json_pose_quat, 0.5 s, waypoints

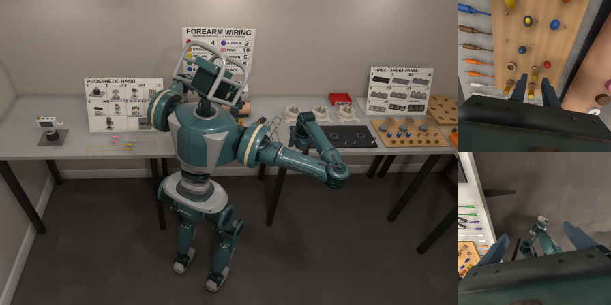R 290 -343 1023, 0 0 -100, -71 -70 0, 110. L 529 99 877, 0 0 -100, 86 50 0, 29. Base. Camera -877 -513 2120, 65 29 -71, 46 -89 6
{"right": {"position": [0.290, -0.343, 1.023], "rotation": [0.001, 0.922, -0.386, 0.000], "gripper": 0.110}, "left": {"position": [0.529, 0.099, 0.877], "rotation": [0.001, 0.498, 0.867, 0.000], "gripper": 0.029}, "base": [0.000, 0.000, 0.000]}

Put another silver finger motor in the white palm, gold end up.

{"right": {"position": [0.290, -0.344, 1.023]}, "left": {"position": [0.529, 0.099, 0.856], "gripper": 0.028}}
